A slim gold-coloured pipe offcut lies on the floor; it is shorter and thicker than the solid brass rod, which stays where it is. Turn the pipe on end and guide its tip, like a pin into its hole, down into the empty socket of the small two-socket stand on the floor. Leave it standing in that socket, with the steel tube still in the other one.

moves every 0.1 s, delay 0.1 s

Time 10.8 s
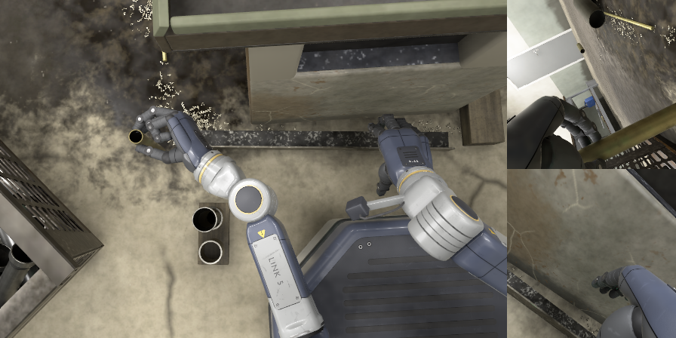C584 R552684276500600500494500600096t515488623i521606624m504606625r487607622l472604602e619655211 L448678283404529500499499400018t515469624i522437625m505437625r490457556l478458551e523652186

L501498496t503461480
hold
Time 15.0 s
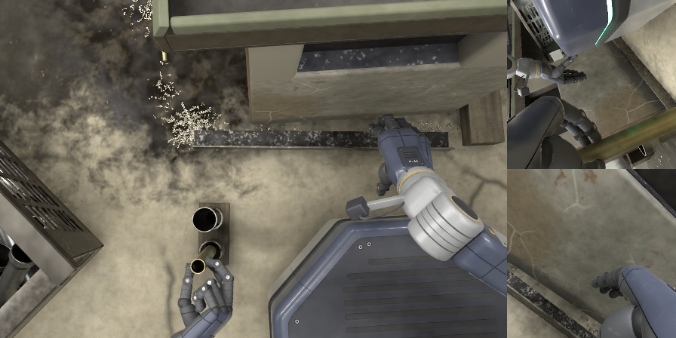C584 R552684276500600500494500600096t515488623i521606624m504606625r487607622l472604602e619654211 L474677228477533592403500476018t513469624i522437625m505436625r490457556l478458551e518624143

L499519500499500499500
L499517500e496509506
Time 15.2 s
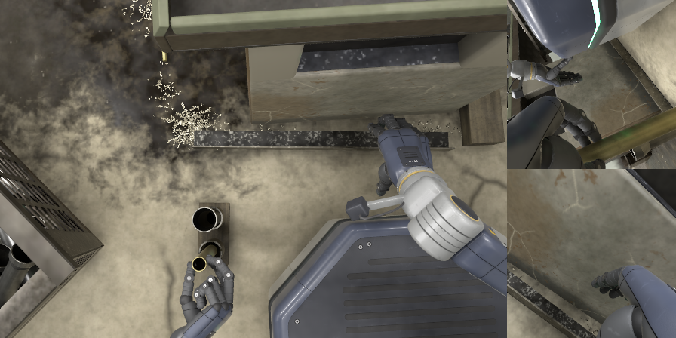C584 R552684276500600500494500600096t515488623i521606624m504606625r487607622l472604602e619654211 L474682228477533592403500476018t513469624i522437625m505436625r490457556l478458551e517626145

L499514501
L500511500
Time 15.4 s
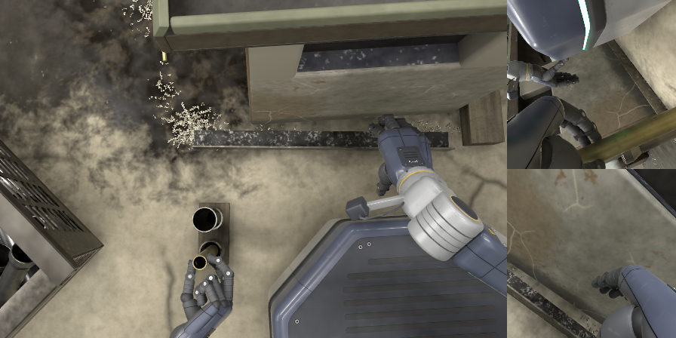C584 R552684276500600500494500600096t515488623i521606624m504606625r487607622l472604602e619654211 L473686228477534591403501476018t513469624i522437625m505436625r490457556l478458551e516628146

L500509500
hold
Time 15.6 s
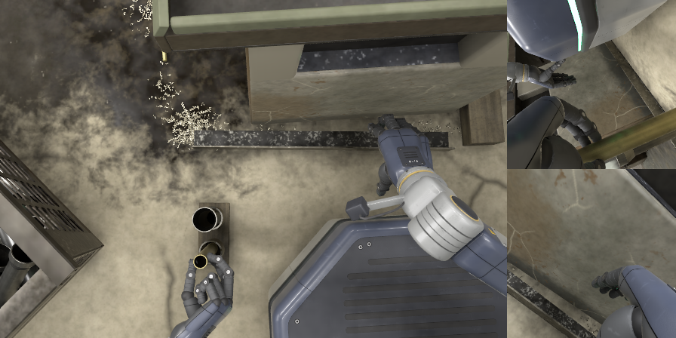C584 R552684276500600500494500600096t515488623i521606624m504606625r487607622l472604602e619655211 L473688228477534591403500476018t513469624i522437625m505436625r490457556l478458551e516629147

L500501500499500500500
hold
